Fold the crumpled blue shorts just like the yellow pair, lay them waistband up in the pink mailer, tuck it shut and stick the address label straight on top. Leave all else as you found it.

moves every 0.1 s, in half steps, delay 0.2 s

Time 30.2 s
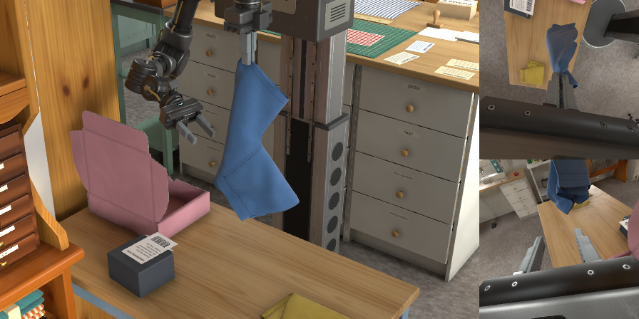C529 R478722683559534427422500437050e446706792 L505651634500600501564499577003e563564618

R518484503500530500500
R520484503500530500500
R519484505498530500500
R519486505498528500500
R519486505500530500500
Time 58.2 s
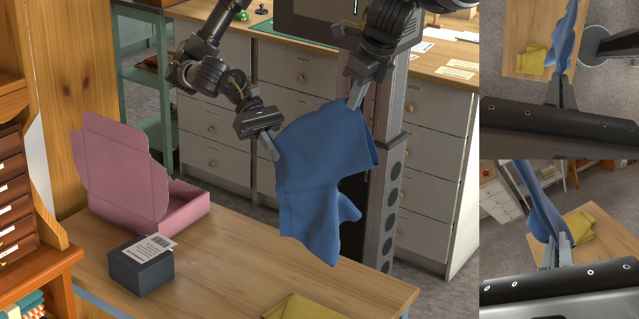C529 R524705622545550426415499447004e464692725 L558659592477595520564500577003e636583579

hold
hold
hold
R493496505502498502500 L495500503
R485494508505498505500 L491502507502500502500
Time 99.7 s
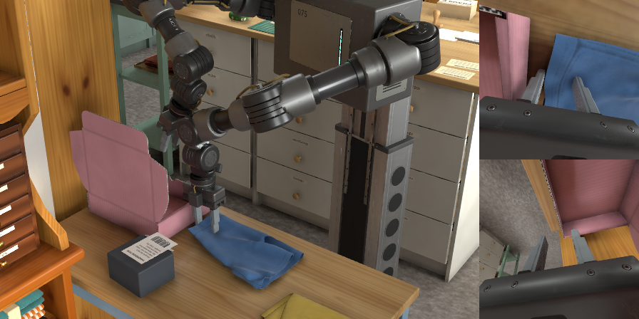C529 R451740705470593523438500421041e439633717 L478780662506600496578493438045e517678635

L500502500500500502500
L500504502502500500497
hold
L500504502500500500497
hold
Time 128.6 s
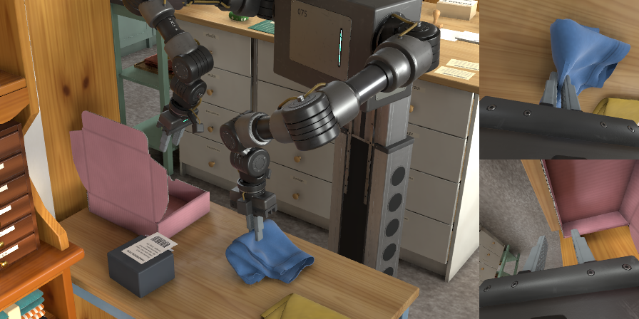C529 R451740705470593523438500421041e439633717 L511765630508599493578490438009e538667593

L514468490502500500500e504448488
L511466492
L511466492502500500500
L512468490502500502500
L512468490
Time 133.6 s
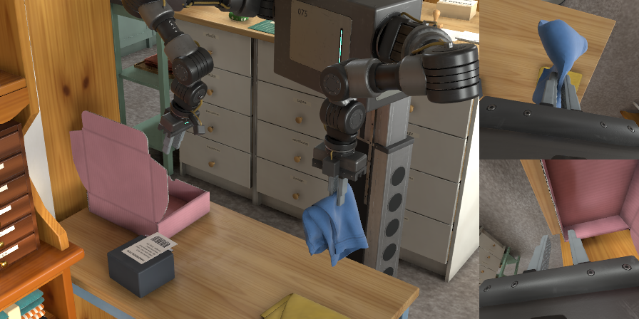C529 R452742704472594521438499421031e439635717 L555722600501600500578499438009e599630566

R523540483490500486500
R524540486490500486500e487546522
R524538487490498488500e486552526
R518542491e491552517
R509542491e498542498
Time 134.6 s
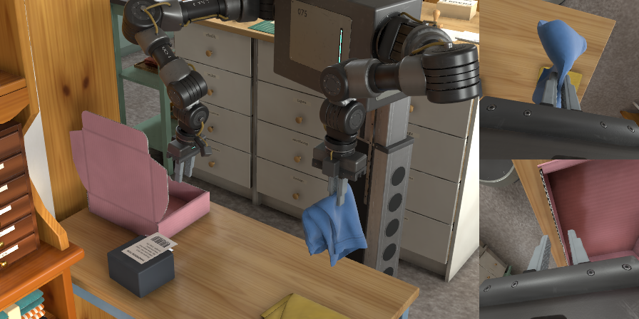C529 R460762698486598511439500421031e435655722 L555722600501600500578499438009e599630566

hold
hold
hold
hold
hold
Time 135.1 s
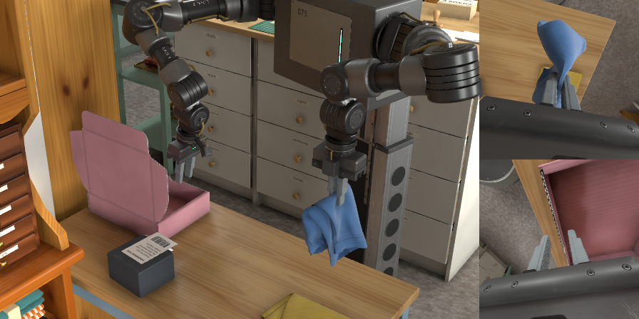C529 R460762699486598511439500421031e435655722 L555722600501600500578499438009e599630566

hold
hold
hold
hold
hold
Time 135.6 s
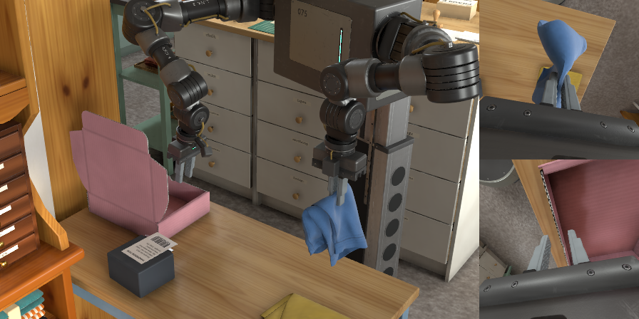C529 R460762699486598511439500421031e435655722 L555722601501600500578499438009e599630566

R500500500
hold
hold
hold
hold
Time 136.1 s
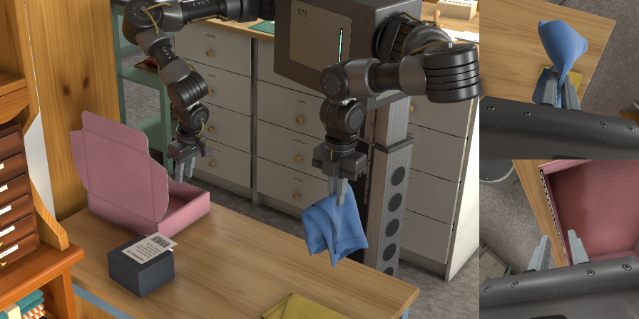C529 R460762699486598511439500421031e435655722 L555722601501600500578499438009e599630566

hold
hold
hold
hold
hold
hold
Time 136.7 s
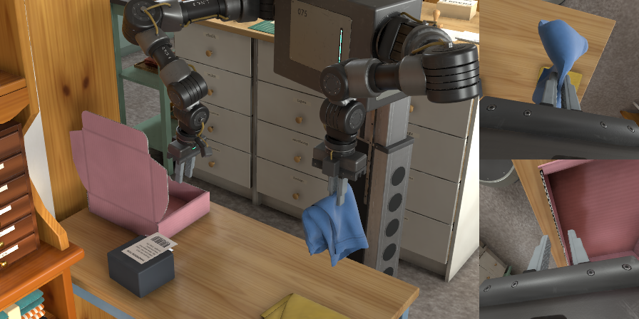C529 R460762699486598511439500421031e435655722 L555722601501600500578499438009e599630566

hold
hold
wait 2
R500506500
R502514500
R502524498e499528504
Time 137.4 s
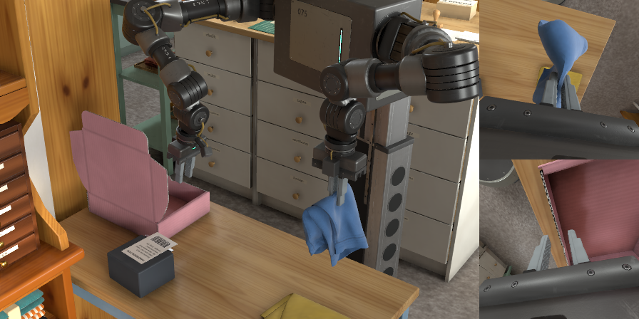C529 R460762699486598511439500421031e435655722 L555722601501600500578499438009e599630566

R502530498e498542512
R502532500e500542510
R502530500
R502526498
R502518498
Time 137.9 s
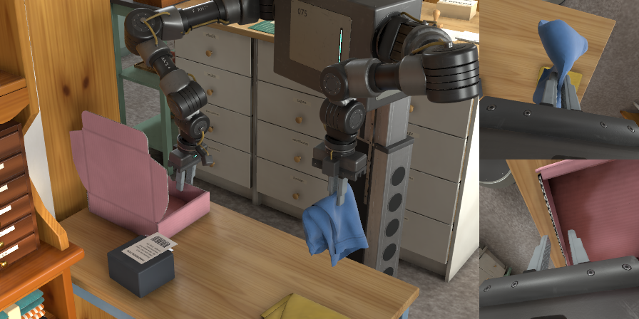C529 R461769698486598511439500421031e436663723 L555722601501600500578499438009e599630566

R500508498
hold
R500500502
hold
hold
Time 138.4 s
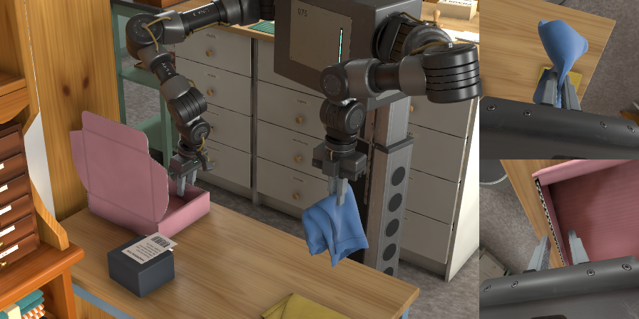C529 R461772698486598511439500421031e436666723 L555722601501600500578499438009e599630566

R500500500
R500500500500500500470
hold
hold
hold
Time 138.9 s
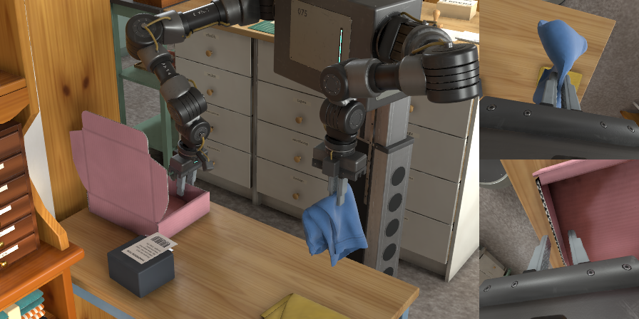C529 R461772698486598511439500421030e436666723 L555722601501600500578499438009e599630566

hold
hold
hold
hold
hold
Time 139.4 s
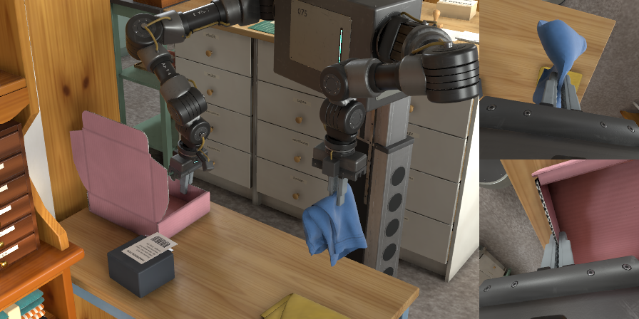C529 R461772698486598511439500421003e436666723 L555722601501600500578499438009e599630566

hold
R509500495
R518500491
R529500484
R536500479
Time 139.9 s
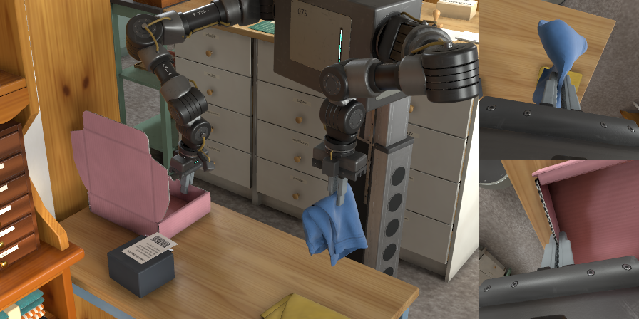C529 R462772698486598511439500421003e437666723 L555722601501600500578499438009e599630566

R540500478500500500500
R540500478
R536500477
R536498475
R536498475e524500459
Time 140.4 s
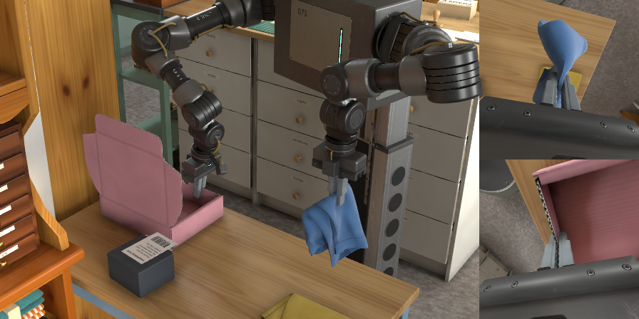C529 R472772692486598511439500421003e441669715 L555722601501600500578499438009e599630566

R536500473
R536500473
R536498473
R536498475
R534498475
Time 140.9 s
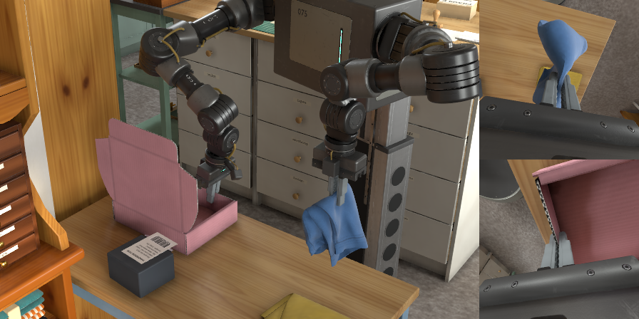C529 R481772685486598511438500421003e448670705 L555722600501600500578499438009e599630566

R536498475
R536498473
R534500473
R532502475e532490464
R532502475e539482457
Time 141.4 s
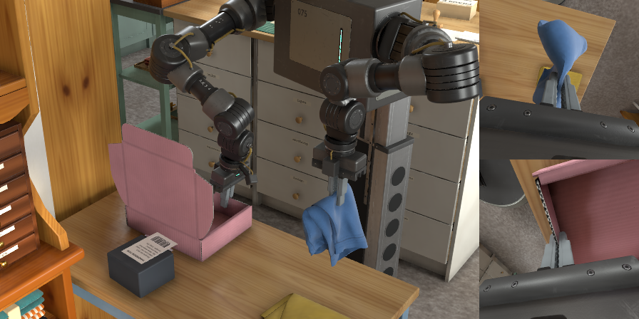C529 R491772678486598511439500421003e455672696 L555722600501600500578499438009e599630566

R534500473e538486461
R535500471e535496469
R535500471
R534500473
R534500473
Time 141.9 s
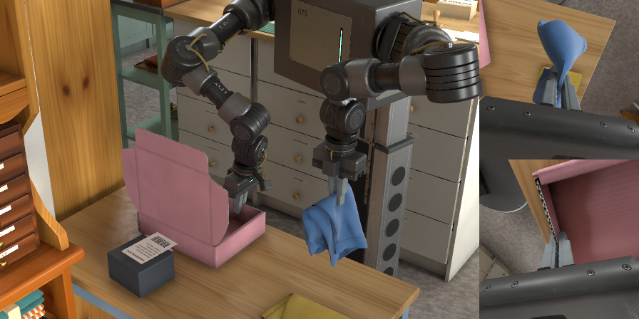C529 R500772671486598511439500421003e465670687 L555722600501600500578499438009e599630566

R532500473
R533500471
R535500471
R537500471
R534500473
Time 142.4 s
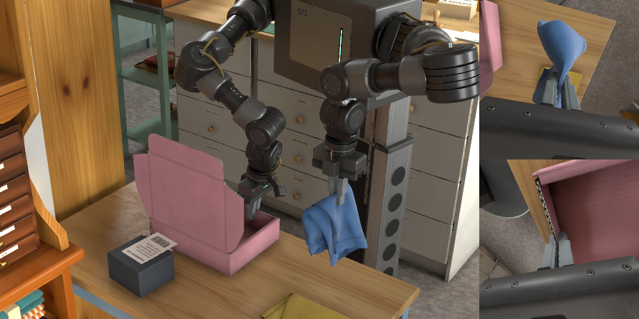C529 R509772664486598511439500421003e473671681 L555722601501600500578499438009e599630566

R534500473
R535500471
R532500473
R526500478e528512490
R521500483e518524499
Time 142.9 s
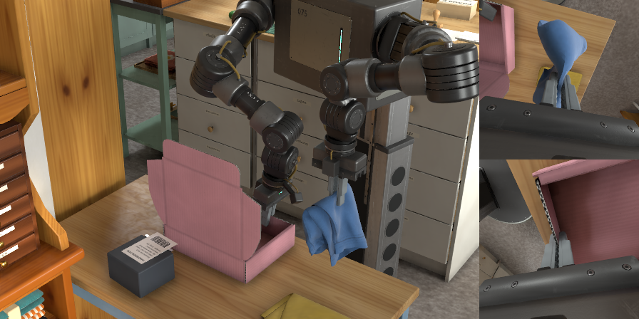C529 R518772656486598511439500421003e484672676 L555722601501600500578499438009e599630566

hold
hold
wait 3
R500500500
R500500500500500500527
hold
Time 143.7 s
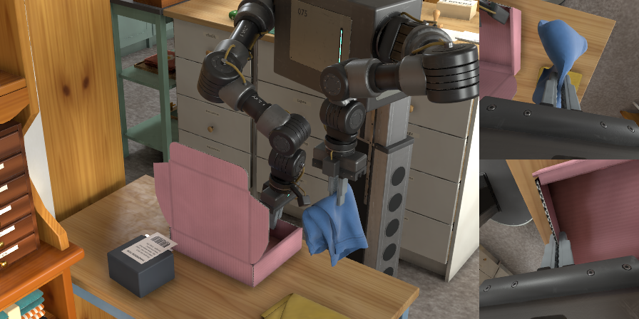C529 R522772653486598511439500421003e488676675 L555722601501600500578499438009e599630566

hold
hold
hold
hold
R500486502
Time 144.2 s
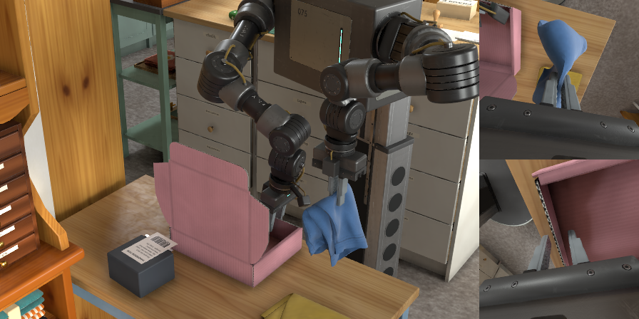C529 R522772653486598511439500421030e488676675 L555722600501600500578499438009e599630566

R498470502498500498500e486470498
R495452503496500497500e481448495
R495442503497502495500e472442500
R496444499491506491500e455458513
R495454493484508483500
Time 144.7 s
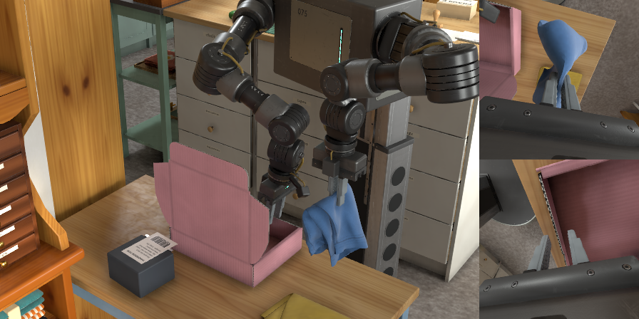C529 R522767654487599509439499421030e486670674 L555722600501600500578499438009e599630566

R492464489481510481500
R490470488479514479500
R490472488477514478500
R492472489475514478500
R492472489477514478500
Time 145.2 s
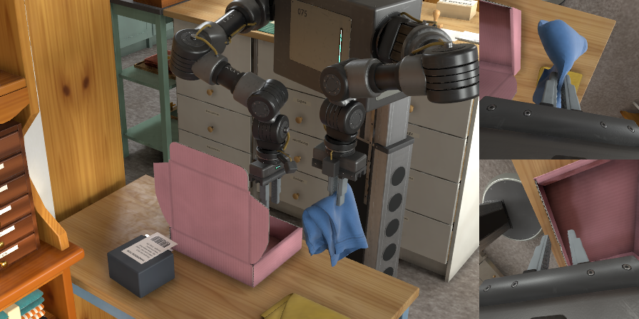C529 R520754651503600494431498428030e470663681 L555722600501600500578499438009e599630566

R492470489477514476500e436522565
R490472488477512476500e443532568
R488472486475514478500e445530571
R488472486475514478500
R489474482475514480500
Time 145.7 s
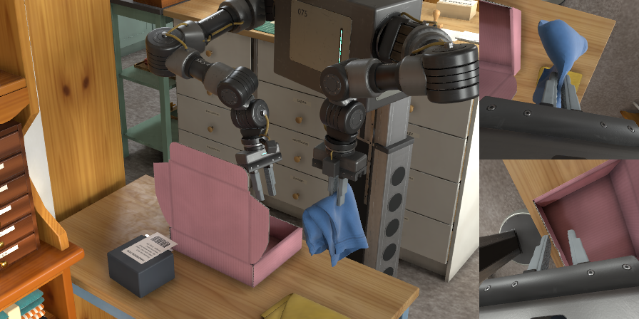C529 R517746648521594471422498437030e453667697 L555722600501600500578499438009e599630566

R486480474474516484500
R485484465474518486500
R483486463474520486500
R483488463474520488500
R483488465474520488500
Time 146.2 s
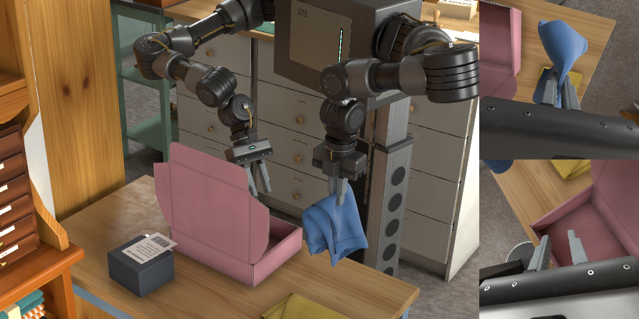C529 R514741641529580447413498450030e444676713 L555722601501600500578499438009e599630566

R483486465474520488500
R481486463474520488500
R481488463473520490500e510556542
R484490471477516490500e511546534
R489492480483512493500
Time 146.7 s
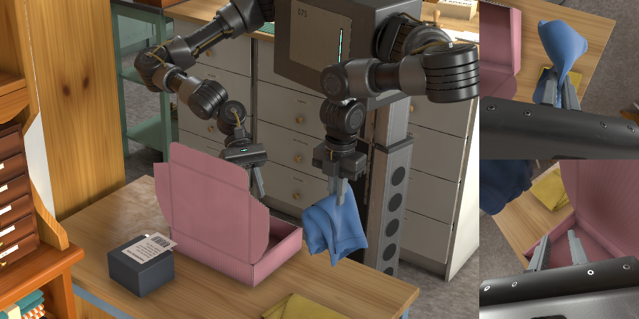C529 R509737631525562426406499467030e443690725 L555722601501600500578499438009e599630566

R494494489490508497500
R498498498
hold
hold
hold
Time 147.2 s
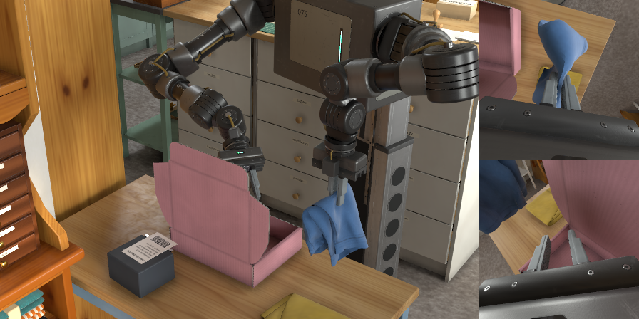C529 R507736627521553418403500475030e445697730 L555722601501600500578499438009e599630566

R502500500e516532515
Re535562525
Re544574529
Re551574524
Re556570519
Re560568515
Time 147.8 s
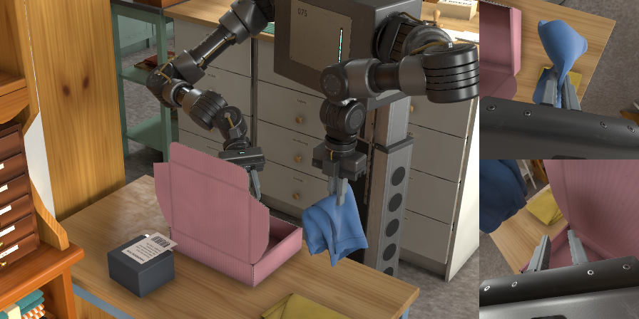C529 R507736627521553418403500475030e451707735 L555722601501600500578499438009e599630566

Re567564510
Re572560505
Re577556500
Re582552494
Re585546489
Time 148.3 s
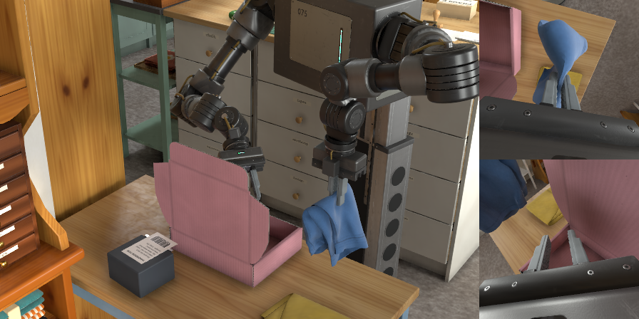C529 R507736627521553418403500475030e467725738 L555722601501600500578499438009e599630566

R500500500500500500500e588540483
Re590534477
Re591526471
Re590518467
Re565508473
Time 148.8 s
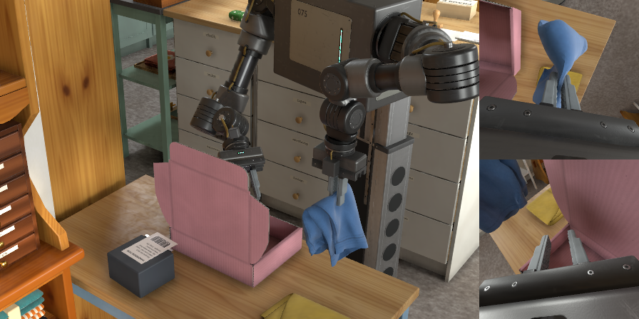C529 R507736628522553418403500474030e490736735 L555722601501600500578499438009e599630566

hold
hold
hold
R498500500
hold
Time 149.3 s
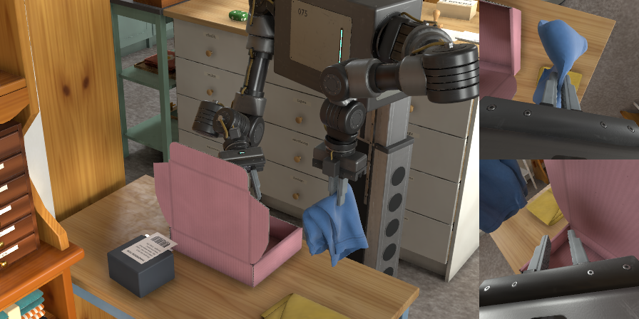C529 R507736627522553418403500474030e503739731 L555722600501600500578499438009e599630566

R500500502
R491498509e474498510
R477496519500498500500e444492522
R462490535500496500500e414484535
R454488548502494500500e397474549
